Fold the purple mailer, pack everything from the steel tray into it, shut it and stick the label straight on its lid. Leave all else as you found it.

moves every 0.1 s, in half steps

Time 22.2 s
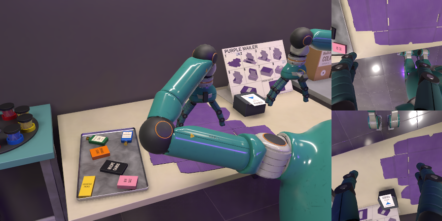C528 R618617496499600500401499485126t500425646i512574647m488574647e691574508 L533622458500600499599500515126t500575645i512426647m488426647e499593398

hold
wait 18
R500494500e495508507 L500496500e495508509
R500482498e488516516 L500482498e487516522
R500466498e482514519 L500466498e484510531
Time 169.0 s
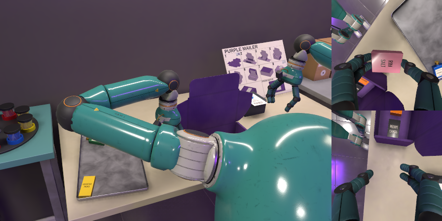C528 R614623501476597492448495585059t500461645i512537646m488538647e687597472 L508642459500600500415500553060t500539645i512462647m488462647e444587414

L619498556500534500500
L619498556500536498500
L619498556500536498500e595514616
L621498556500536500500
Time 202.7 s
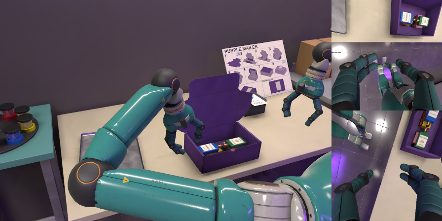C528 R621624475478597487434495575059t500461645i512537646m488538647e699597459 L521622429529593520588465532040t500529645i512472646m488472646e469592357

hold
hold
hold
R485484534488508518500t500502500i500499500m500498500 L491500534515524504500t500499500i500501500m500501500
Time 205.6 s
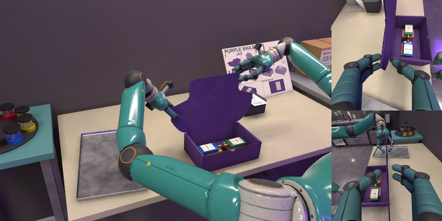C528 R573600513415541466463501593022t500480645i512519646m488520646e654600469 L511630487555574539547512412022t500519645i512481646m488481646e486611394

R487500494t500506498i500495499m500495499e500504498 Lt500494498i500505499m500505499
Rt500501500i500499500m500499500 Lt500500501i500500501m500501500
Rt500504499i500496499m500496499 Lt500496499i500503499m500504499
Rt500499502i500499501m500499501 Lt500500502i500501501m500502501
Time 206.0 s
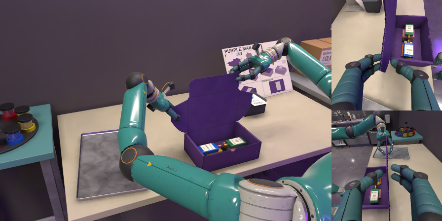C528 R572600512415541466463501593017t500483644i512517646m488517646e654600469 L512631488555574539547512412017t500517645i512483646m488484646e486612395

Rt500502502i500497501m500497501 Lt500497501i500504501m500503501
Rt500502501i500497501m500497501 Lt500497501i500503501m500503501
Rt500505500i500495500m500495500 Lt500495500i500505500m500505500
Rt500506500i500495500m500495500 Lt500495500i500506500m500506500
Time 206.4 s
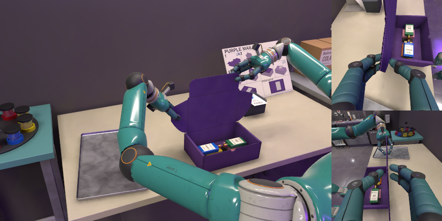C528 R572600512415541466463501593011t500486646i512513647m488514647e654600469 L512631488555574539547512412009t500513646i512486647m488487647e486612395

Rt500505500i500495500m500495500 Lt500495500i500506500m500506500
Rt500505500i500495500m500495500 Lt500495500i500506500m500506500
Rt500505500i500494500m500495500 Lt500495500i500506500m500505500
Rt500501500m500495500 Lt500496498i500504498m500504498
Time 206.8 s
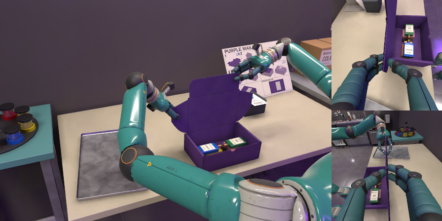C528 R572600512415541466463501593000t500491646i512508647m488509647e654600469 L512631488555574539547512413000t500509646i512492648m488492648e486612395

Rt500505497i500496498m500497498 Lt500491495i500507496m500507496
Rt500510495i500493496m500494496 Lt500488492i500510494m500510494
Rt500514493i500491495m500492495 Lt500488493i500509495m500509495
Lt500487494i500510496m500510496
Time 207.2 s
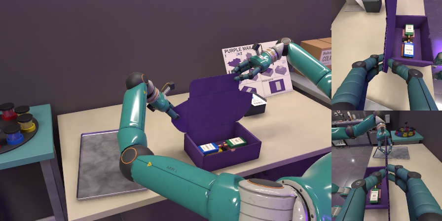C528 R572600512415541466463501593000t500492645i512507647m488507646e654600469 L512632488555574539547512412000t500508645i512492647m488493647e486612395

Rm500491497
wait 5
R500498502 L498500500
hold
hold
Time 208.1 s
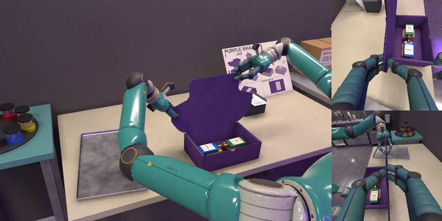C528 R572600512415541466463501593000t500492645i512507647m488507647e654600469 L512632488555574539547512412000t500508645i512492647m488493647e486612395

hold
R507502489521500509500
R509504481543500518500
R514506474554500523500
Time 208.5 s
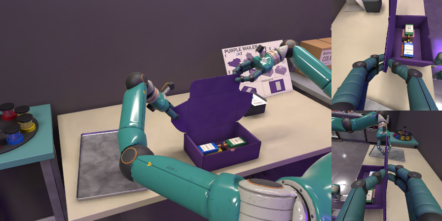C528 R572601510412540474464479591000t500492645i512508647m488506646e661606469 L512632488555574539547512412000t500508645i512493646m488493647e486612395

R514514472564500527500i500489495
R514520468577500532500
R514530468583500533500i500486494m500494497e580580465
R512538472583498533500
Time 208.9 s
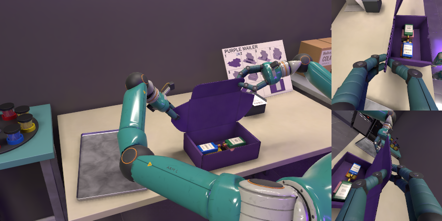C528 R575603503404527495476427563000t500494645i512513648m488506646e679621464 L512632487555574539547512412000t500508645i512494646m488492647e486612395

R509546479583498531500 Li500507497m500512495
R506554487585500531500t500510495
R503556494585500532500t500509496i500480492
R502554498583500533500 Li500509496m500511495
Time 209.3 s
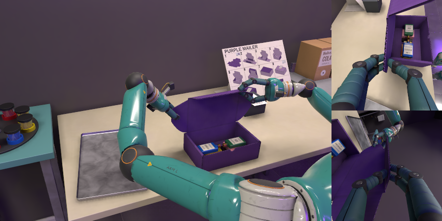C528 R576611500400503504498400507000t500494645i512511647m488507646e683641454 L512632488555574539547512413000t500508645i512493647m488493647e486612395

R499548504581500531500i500483493m500491496e441602442
R497544510579502531500e405594441
R494542515577500532500e396570452
R492540517573500528500t500508496i500486494m500493497e416534473
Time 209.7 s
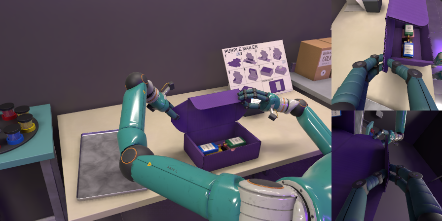C528 R576619502402479498520414452000t500493645i512510647m488507646e666660442 L512632488555574539547512413000t500508645i512493647m488493647e486612395

R497516508526502511500t500504499i500494498m500497499e481506497
R501488496466502487500t500499500i500501500m500501500e550484511
R504472487433500471500t500499500i500502500m500502500e584462527
R504470487427500470500i500499500m500499500e580444537
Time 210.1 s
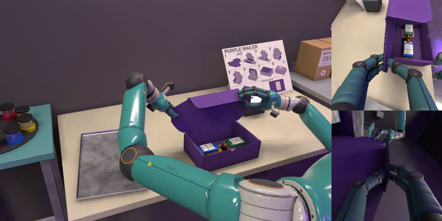C528 R576616501401489503510404474002t500492645i512513648m488510647e672657444 L512631488555574539547512413000t500508645i512493647m488493647e486612395

R503472492432500473500i500499500m500500499
R502474498440500476500t500499500
R502474502449500479500t500490500i500508499m500509499
R507476505453500480500t500492500i500507498m500508499
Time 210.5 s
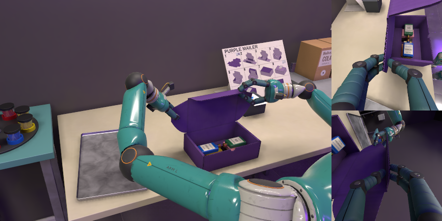C528 R577611501400507504493402516010t500487645i512516647m488513646e682644452 L512632488555574539547512412000t500508645i512493647m488493647e486612395

R532482514462500485500t500492500i500508498m500508500
R564490527475500491500t500495500i500503499m500503500
R582496541472506486500t500493500i500505500m500505500
R584500549457514470500i500502500
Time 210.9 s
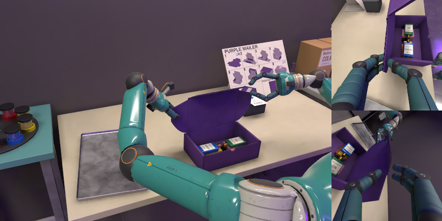C528 R590609508402520504483410540024t500479645i512522646m488520646e689636455 L512632488555574539547512412000t500508645i512493647m488493647e486612395

R574504552442522458500
R562512552430528449500t500498500
R534522544425532444500i500501500
R500534532425532442500
